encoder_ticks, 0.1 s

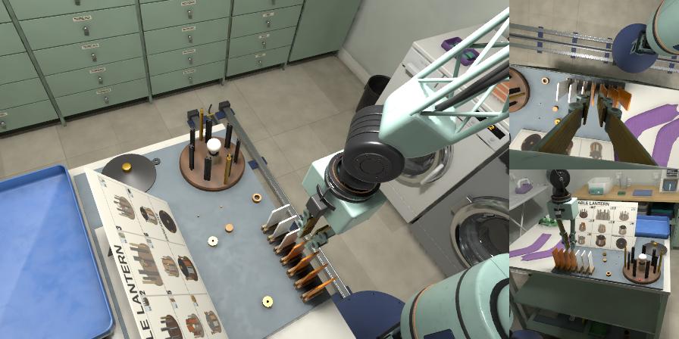R joints 49 24 136 0 20 -49, 363 -385 996, 0 0 -100, -1 100 0, 18. Torso joints 155. Camera 712 -229 1686, -38 -43 -82, -87 48 15
2606,2318,3594,2043,2279,1488,18,155

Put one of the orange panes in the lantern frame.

2604,2325,3593,2043,2274,1495,18,155
